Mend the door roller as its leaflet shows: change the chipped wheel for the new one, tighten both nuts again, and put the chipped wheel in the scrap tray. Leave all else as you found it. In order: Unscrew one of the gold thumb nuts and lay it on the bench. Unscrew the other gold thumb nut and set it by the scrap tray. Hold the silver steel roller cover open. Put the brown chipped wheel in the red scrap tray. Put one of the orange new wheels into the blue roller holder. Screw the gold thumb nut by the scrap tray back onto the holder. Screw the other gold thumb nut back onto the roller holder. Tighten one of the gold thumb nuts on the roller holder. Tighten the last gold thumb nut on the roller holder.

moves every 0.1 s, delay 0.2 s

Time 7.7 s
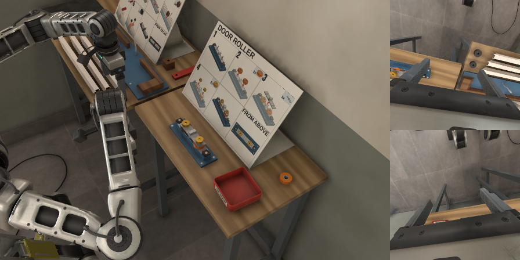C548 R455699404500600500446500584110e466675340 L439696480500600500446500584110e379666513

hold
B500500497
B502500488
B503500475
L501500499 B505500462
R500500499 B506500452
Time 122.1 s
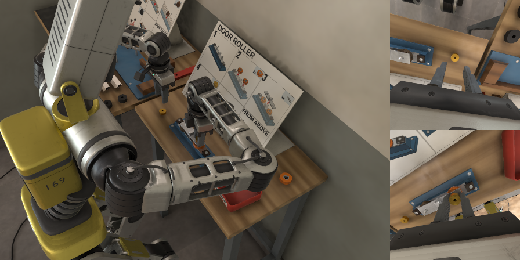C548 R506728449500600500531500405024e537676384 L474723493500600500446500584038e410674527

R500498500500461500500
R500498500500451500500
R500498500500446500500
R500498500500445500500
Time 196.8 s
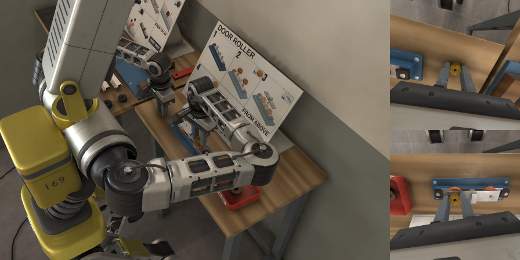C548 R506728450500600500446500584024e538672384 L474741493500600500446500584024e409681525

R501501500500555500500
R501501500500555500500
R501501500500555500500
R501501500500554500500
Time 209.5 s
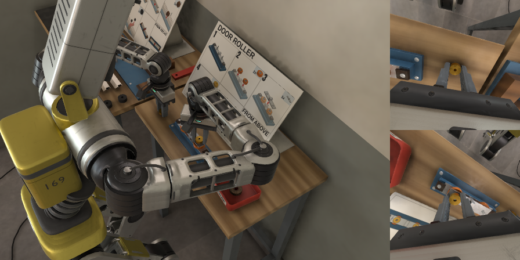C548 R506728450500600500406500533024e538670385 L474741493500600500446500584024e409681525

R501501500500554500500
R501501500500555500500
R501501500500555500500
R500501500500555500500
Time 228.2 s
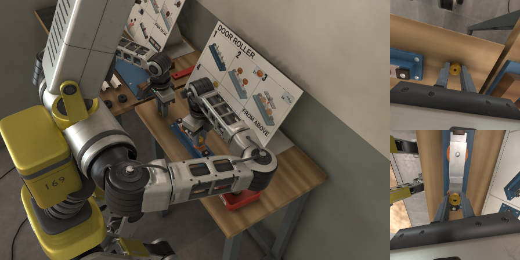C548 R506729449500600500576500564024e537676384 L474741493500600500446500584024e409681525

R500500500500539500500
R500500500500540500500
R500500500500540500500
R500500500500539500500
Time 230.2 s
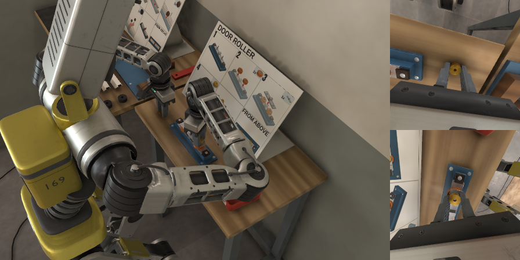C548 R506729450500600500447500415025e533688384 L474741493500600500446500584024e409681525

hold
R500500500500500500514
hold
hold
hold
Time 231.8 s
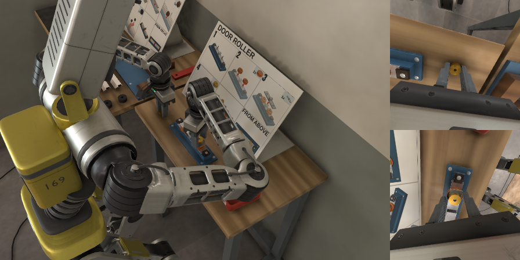C548 R506729450500600500447500415039e533688384 L474741493500600500446500584024e409681525

R500500500500469500500
R500500500500469500500
R501500500500470500500
R500500500500470500500
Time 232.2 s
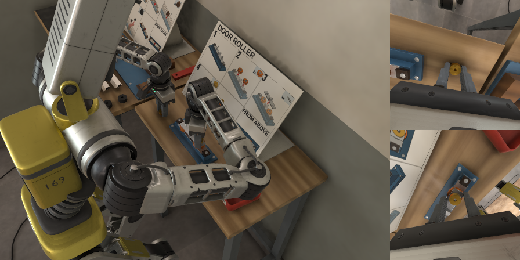C548 R506729450500600500488500401039e534685384 L474741493500600500446500584024e409681525

R500500500500470500500
R500500500500469500500
R500500500500469500500
R500500500500470500500
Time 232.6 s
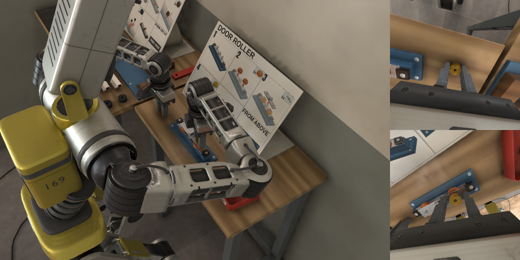C548 R506729450500600500539500408039e535683384 L474741493500600500446500584024e409681525

R500500500500470500500
R500500499500470500500
R500500499500469500500
R500500500500469501500
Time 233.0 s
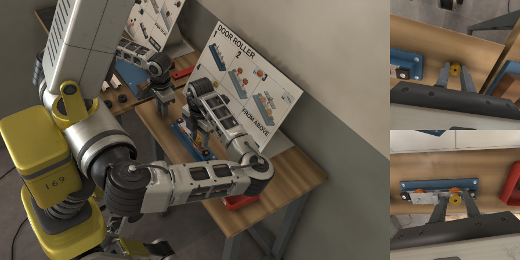C548 R506729449500600500576500435039e536681384 L474741493500600500446500584024e409681525

R500500501500470501500
R501500500500470500500
R500500500500469500500
R500500500500469500500
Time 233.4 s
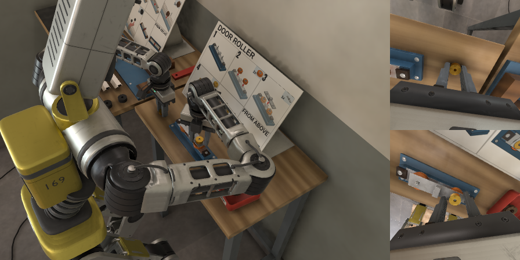C548 R506729449500600500596501470039e536679384 L474741493500600500446500584024e409681525

R500500500501470500500
R500500500501470500500
R500500500500470500500
R499500501500470500500
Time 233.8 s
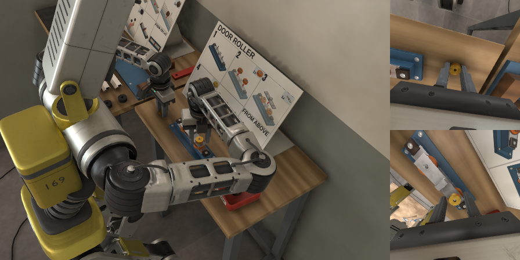C548 R506729449499600501598500522039e537677384 L474741493500600500446500584024e409681525

R499500501500469500500
R500500500500469500500
R500500499500470500500
R500500499500475500500
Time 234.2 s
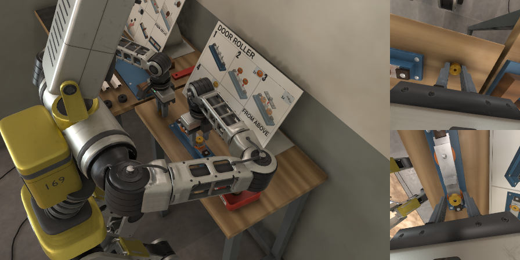C548 R506729450499600500577500564039e537676384 L474741493500600500446500584024e409681525

R500499500500486500500
hold
hold
hold
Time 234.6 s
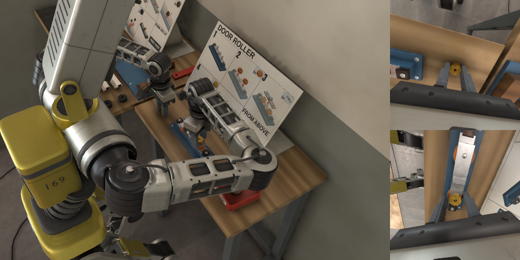C548 R506729449499600500555500584038e537675384 L474741493500600500446500584024e409681525

hold
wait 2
R500501500500500500497
hold
R501500500500500500497
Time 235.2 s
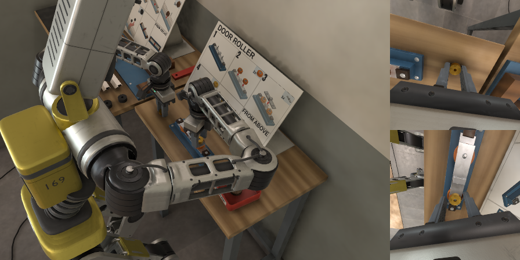C548 R506729449499600500555500583035e537675384 L474741493500600500446500584024e409681525

hold
R500500500500500500497
hold
R500500500500500500497
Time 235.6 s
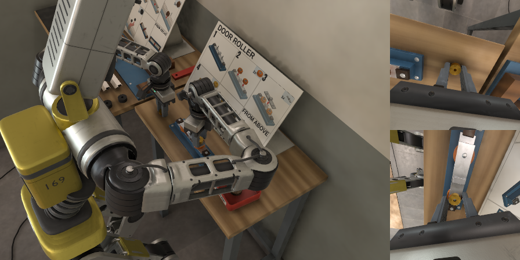C548 R506729449499600500555500583029e537675384 L474741493500600500446500584024e409681525

hold
R500500500500500500497
hold
R500500501500500500497
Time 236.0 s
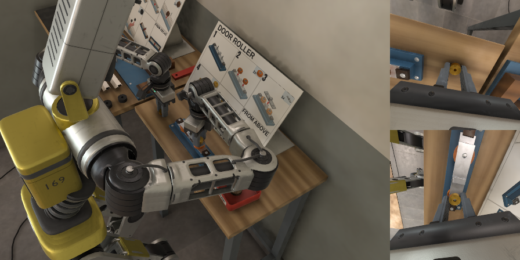C548 R506729449499600500555500583025e537675384 L474741493500600500446500584024e409681525

hold
hold
R500500500
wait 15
R500500500500506500500
R500500500500521500500
R500500500500534500500
R500500500500539500500
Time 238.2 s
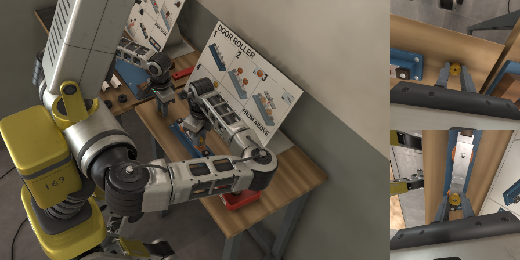C548 R506729449499600500566500575024e537675384 L474741493500600500446500584024e409681525

R500500500500540500500
R500500500500540500500
R500500500500540500500
R500500500500540500500
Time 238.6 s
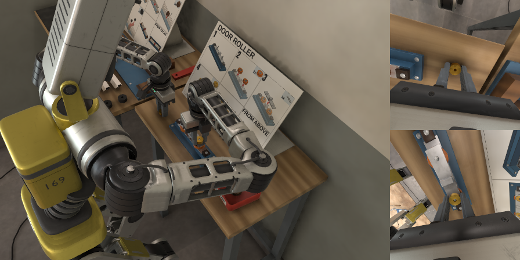C548 R506729449499600501595500532025e537677384 L474741493500600500446500584024e409681525

R500500500500540500500
R500500500500536500500
R500500500500525500500
R500500500500517500500
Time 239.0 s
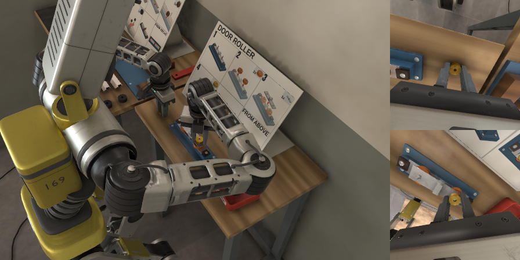C548 R506729449500600501595500468025e536679384 L474741493500600500446500584024e409681525

R500500500500514500500
R500500500500514500500
R500500500500514500500
R500500500500513500500
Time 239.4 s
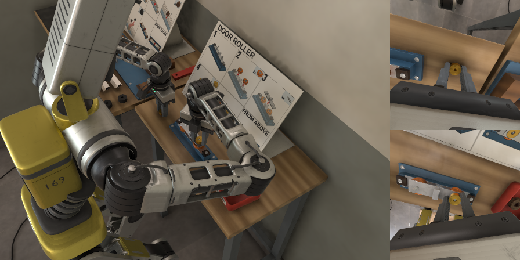C548 R506729449500600501585500447025e536680384 L474741493500600500446500584024e409681525

R500500500500513500500
R500500500500514500500
R500500500500496500500
hold
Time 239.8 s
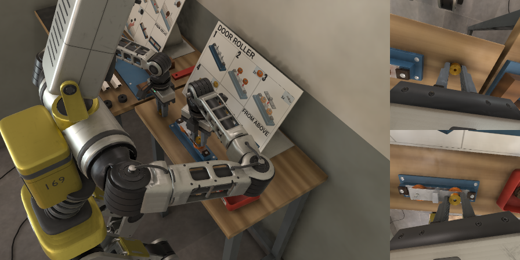C548 R506729449500600501575500433025e536681384 L474741493500600500446500584024e409681525

hold
hold
hold
R500500500500500500515
R500500500500500500514
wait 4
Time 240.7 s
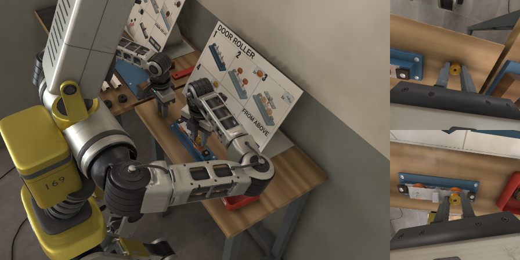C548 R506729449500600501578500438025e536681384 L474741493500600500446500584024e409681525

hold
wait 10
R500500500500495500500
R500500500500483500500
R500500500500474500500
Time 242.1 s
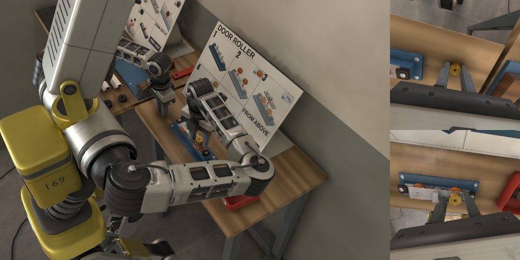C548 R506729449500600501580500440039e536681384 L474741493500600500446500584024e409681525

R500500500500470500500
R500500500500469500500
R500500500500470500500
R500500500500475500500
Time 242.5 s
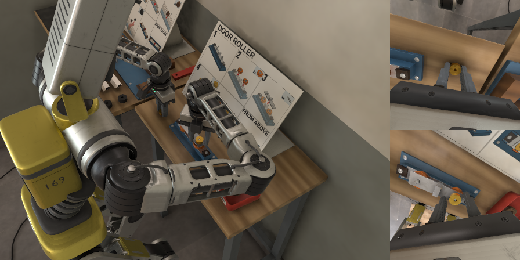C548 R506729449500600501596500474039e536679384 L474741493500600500446500584024e409681525

R500500501500486500500
hold
R500500500
hold
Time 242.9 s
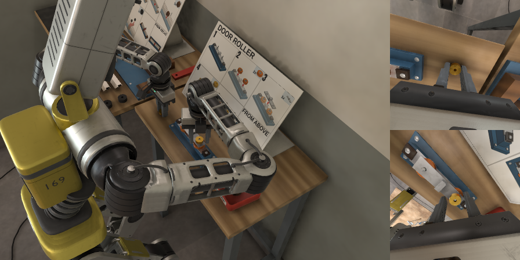C548 R506729450500600501600500503039e537678384 L474741493500600500446500584024e409681525

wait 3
R501500500500500500493
hold
R500500500500500500493
hold
R500500500500500500493
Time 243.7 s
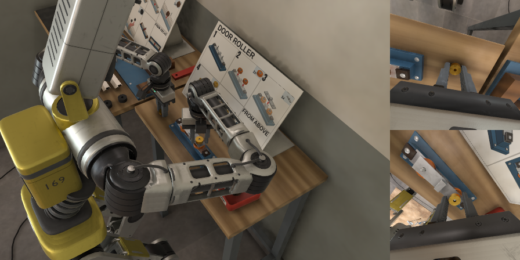C548 R506729449500600501600500503032e537678384 L474741493500600500446500584024e409681525

hold
hold
hold
R500500500500500500493
R500500500500500500504
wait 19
R500500500500502500500
R500500500500506500500
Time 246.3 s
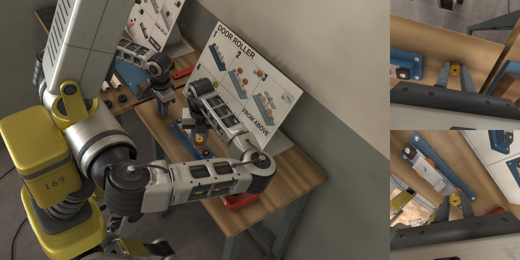C548 R506729449500600501600500503024e537678384 L474741493500600500446500584024e409681525

R500500500500510500500
R500500500500510500500
R500500500500507500500
R500500500500505500500
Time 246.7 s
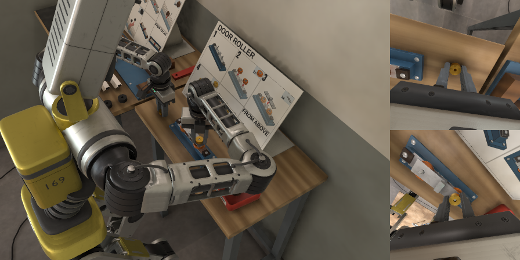C548 R506729449500600501600500493024e537678384 L474741493500600500446500584024e409681525

R500500500500505500500
R500500500500505500500
R500500500500504500500
R500500500500504500500
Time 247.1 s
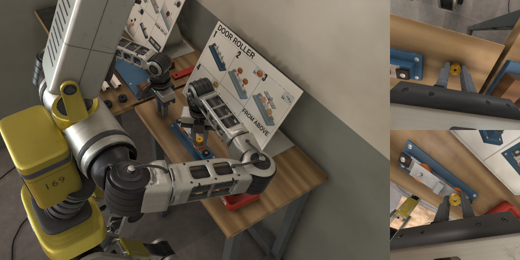C548 R506729449500600501599500486024e537679384 L474741493500600500446500584024e409681525

R500500500500504500500
R500500500500504500500
R500500500500499500500
hold
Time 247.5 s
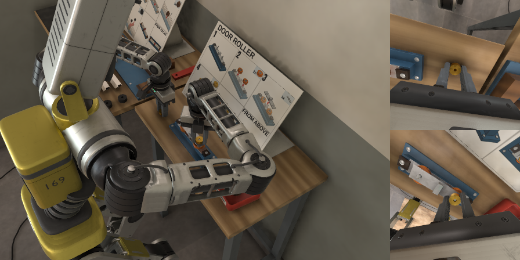C548 R506729449500600501598500482024e536679384 L474741493500600500446500584024e409681525

hold
hold
hold
R500500500500500500515
hold
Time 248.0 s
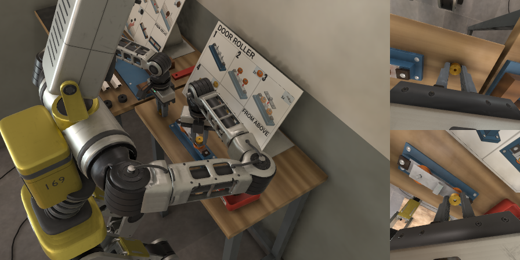C548 R506729449500600501598500483024e536679384 L474741493500600500446500584024e409681525

hold
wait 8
R500500500500497500500
R500500500500490500500
R500500500500484500500
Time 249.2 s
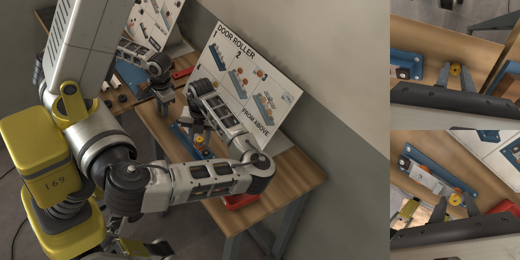C548 R506729449500600501599500483039e536679384 L474741493500600500446500584024e409681525

R500500500500485500500
R500500500500492500500
hold
hold
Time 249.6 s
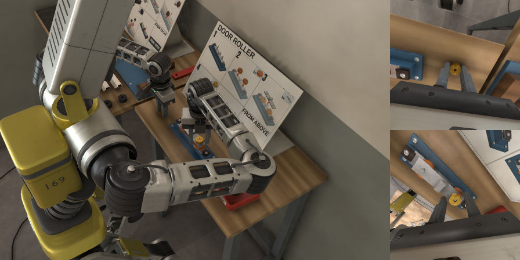C548 R506729449500600501600500503039e537678384 L474741493500600500446500584024e409681525

hold
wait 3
R500500500500500500461
hold
hold
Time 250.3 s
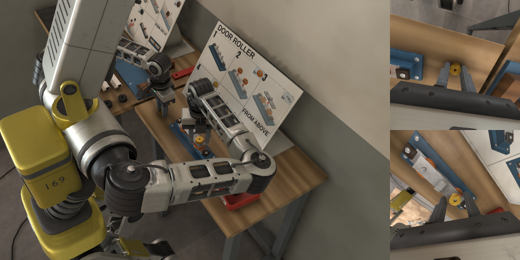C548 R506729449500600501600500503036e537678384 L474741493500600500446500584024e409681525

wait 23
R500500500500501500500
R500500500500506500500
R500500500500510500500
R500500500500510500500
R500500500500507500500
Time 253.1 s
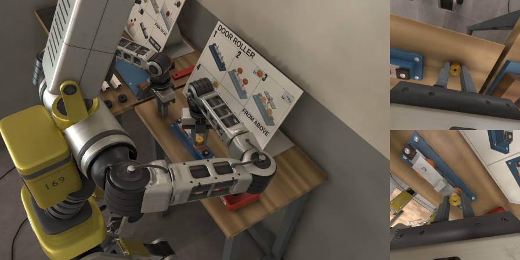C548 R506729449500600501600500500024e537678384 L474741493500600500446500584024e409681525

R500500500500505500500
R500500500500504500500
R500500500500504500500
R500500500500504500500
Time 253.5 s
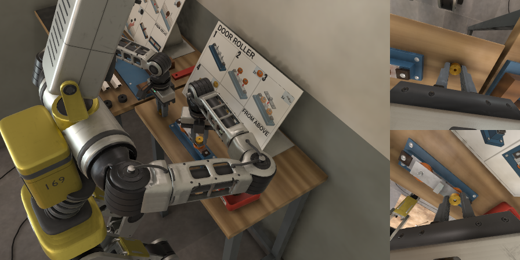C548 R506729449500600501599500488024e537679384 L474741493500600500446500584024e409681525

R500500500500504500500
R500500500500505500500
R500500500500505500500
R500500500500504500500
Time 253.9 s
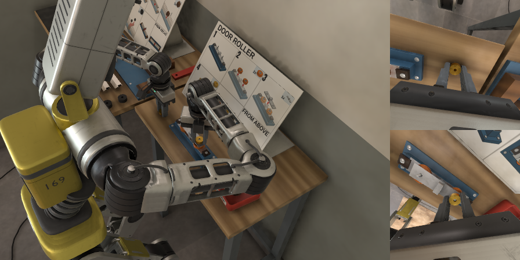C548 R506729449500600501599500483024e536679384 L474741493500600500446500584024e409681525

R500500500500504500500
R500500500500504500500
R500500500500505500500
R500500500500505500500
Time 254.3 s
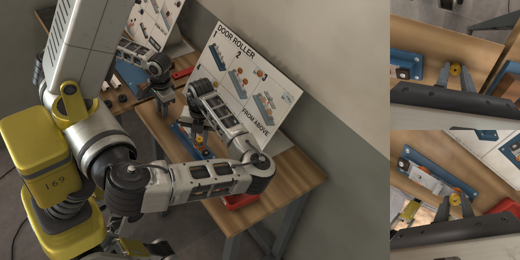C548 R506729449500600501598500479024e536679384 L474741493500600500446500584024e409681525

R500500500500504500500
R500500500500504500500
R500500500500505500500
R500500500500505500500
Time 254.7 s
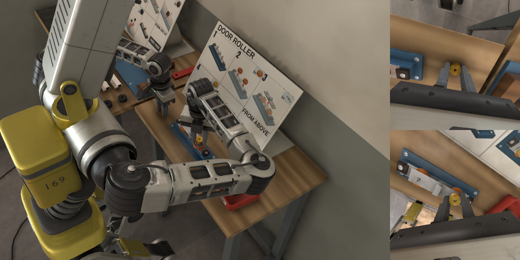C548 R506729449500600501596500474024e536679384 L474741493500600500446500584024e409681525

R500500500500504500500
R500500500500504500500
R500500500500504500500
R500500500500505500500
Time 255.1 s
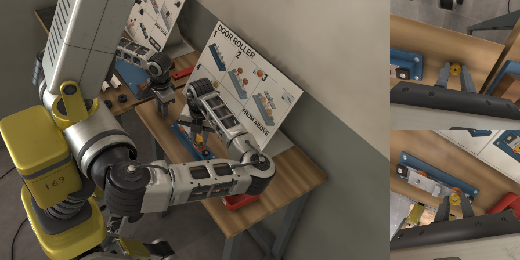C548 R506729449500600501595500468024e536679384 L474741493500600500446500584024e409681525

R500500500500505500500
R500500500500504500500
R500500500500504500500
R500500500500505500500
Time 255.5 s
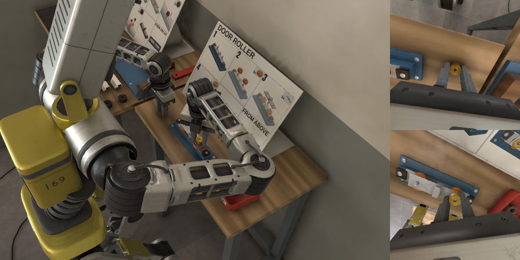C548 R506729449500600501593500463024e536680384 L474741493500600500446500584024e409681525

R500500500500505500500
R500500500500504500500
R500500500500504500500
R500500500500505500500
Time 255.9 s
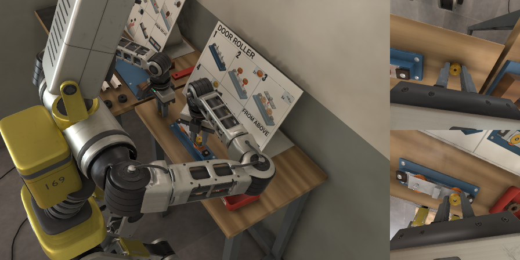C548 R506729449500600501591500458024e536680384 L474741493500600500446500584024e409681525

R500500500500505500500
R500500500500505500500
R500500500500504500500
R500500500500504500500
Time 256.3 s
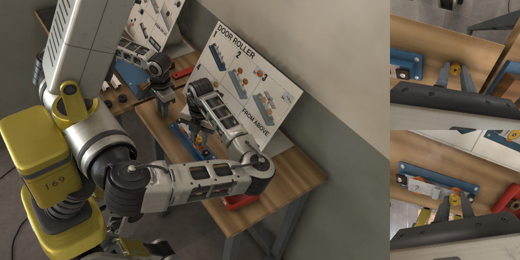C548 R506729449500600501588500453024e536680384 L474741493500600500446500584024e409681525

R500500500500505500500
R500500500500505500500
R500500500500504500500
R500500500500504500500
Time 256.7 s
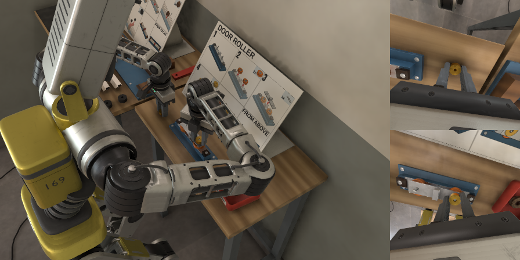C548 R506729449500600501585500448024e536680384 L474741493500600500446500584024e409681525

R500500500500505500500
R500500500500505500500
R500500500500505500500
R500500500500505500500
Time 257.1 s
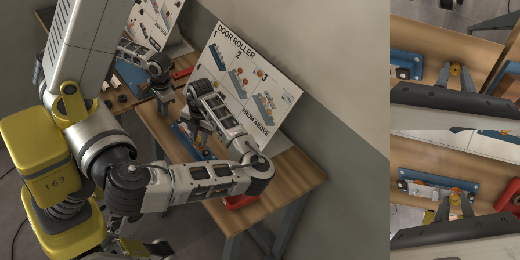C548 R506729449500600501583500444024e536680384 L474741493500600500446500584024e409681525

R500500500500505500500
R500500500500504500500
R500500500500504500500
R500500500500505500500
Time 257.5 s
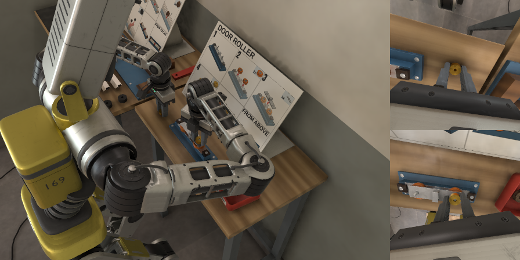C548 R506729449501600501580500439024e536681384 L474741493500600500446500584024e409681525

R500500500500505500500
R500500500500505500500
R500500500500504500500
R500500500500504500500
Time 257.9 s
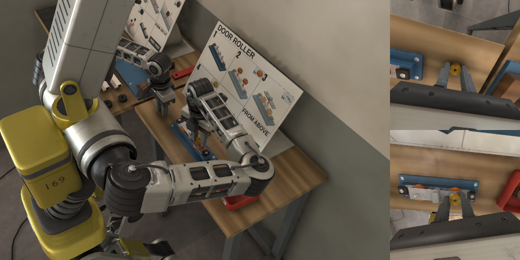C548 R506729449501600501576500435024e536681384 L474741493500600500446500584024e409681525

R500500500500505500500
R500500500500505500500
R500500500500505500500
R500500500500499500500
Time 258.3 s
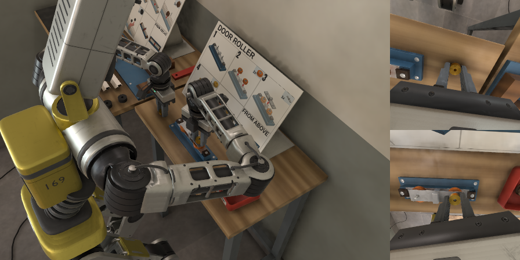C548 R506729449501600501573500432024e536681384 L474741493500600500446500584024e409681525

R500500500500498500500
hold
hold
hold
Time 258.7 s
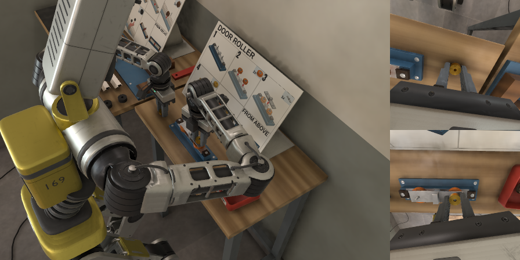C548 R506729449501600501572500430024e536681384 L474741493500600500446500584024e409681525

R500500500500499500515
hold
hold
R500500500500500500500
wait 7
R500498500 L500499500
R500495500 L500497500
